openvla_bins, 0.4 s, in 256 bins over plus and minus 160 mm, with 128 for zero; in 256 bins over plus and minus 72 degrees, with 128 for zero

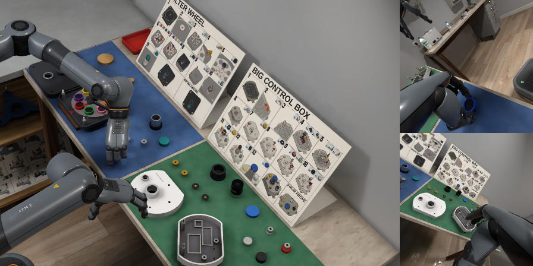R -203 188 1348, -8 70 71, 93 -20 30, 96, tips 17 -13 122, 29 106 123, 6 107 125, -18 107 121. L -268 77 1720, -8 69 71, -9 -72 69, 14, tips 16 -24 123, 25 -66 125, 6 -44 69, -13 -41 61. Base. Camera 2180, 8 -70 -71

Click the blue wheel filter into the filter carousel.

128 128 128 128 128 128 255 128 128 128 128 128 128 128 128 128 128 128 128 129 125 125 128 128 128 1 128 128 128 128 128 128 128 128 125 128 127 125 128 128 128
